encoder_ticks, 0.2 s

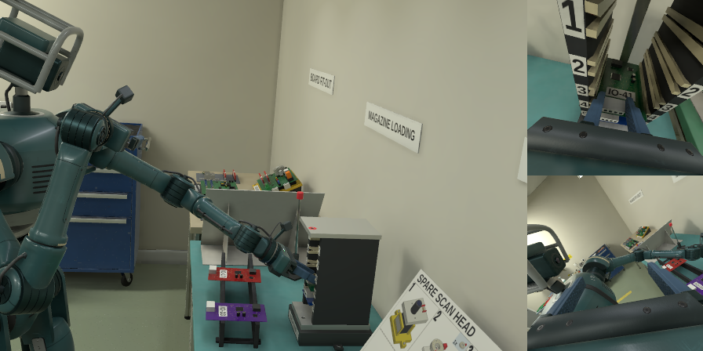R joints 55 26 -3 118 -56 86 11, 315 -96 588, -24 96 -12, 89 17 -42, 110. L joints 54 35 -68 69 1 -52 -99, 698 321 160, 81 32 -48, 37 -93 1, 35. Torso joints 501. Base. Camera 906 -1201 798, -23 95 -23, 97 25 8
2669,2339,2013,3385,1408,3026,2170,110,2660,2442,1272,2830,2062,1454,926,35,501,0,0,2048

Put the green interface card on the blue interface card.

2669,2339,2012,3384,1408,3026,2169,110,2660,2439,1272,2822,2049,1460,933,45,501,0,0,2048
